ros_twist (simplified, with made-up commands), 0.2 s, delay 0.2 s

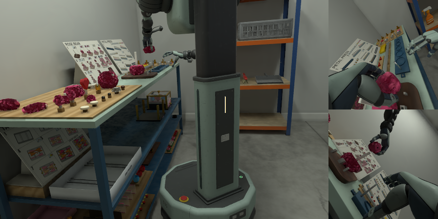R 640 -139 861, 45 64 -62, 24 58 78, 81, tips 13 -10 103, 18 89 104, 3 89 105, -11 90 102. L 585 23 959, 4 -16 -99, -100 8 -5, 44, tips 14 -7 105, 18 -64 105, 3 -65 105, -11 -62 102. Base. Camera -986 681 1026, 87 -40 -28, -44 -90 -7

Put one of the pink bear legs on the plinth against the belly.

right_twist: {linear: {x: 0.000, y: 0.000, z: 0.000}, angular: {x: 0.00, y: 0.00, z: 0.00}}
right_gripper: {position: 0.081}
right_thumb: {thumb_x: 0.000, thumb_y: 0.000, thumb_z: 0.000}
right_index: {index_x: 0.000, index_y: 0.000, index_z: 0.000}
right_middle: {middle_x: 0.000, middle_y: 0.000, middle_z: 0.000}
right_ring: {ring_x: 0.000, ring_y: 0.000, ring_z: 0.000}
left_twist: {linear: {x: 0.016, y: -0.012, z: -0.040}, angular: {x: 0.03, y: -0.04, z: -0.62}}
left_gripper: {position: 0.029}
left_thumb: {thumb_x: 0.000, thumb_y: 0.000, thumb_z: 0.000}
left_index: {index_x: 0.000, index_y: 0.000, index_z: 0.000}
left_middle: {middle_x: 0.000, middle_y: 0.000, middle_z: 0.000}
left_ring: {ring_x: 0.000, ring_y: 0.000, ring_z: 0.000}
cmd_vel: {linear: {x: 0.000, y: 0.000}, angular: {z: 0.00}}
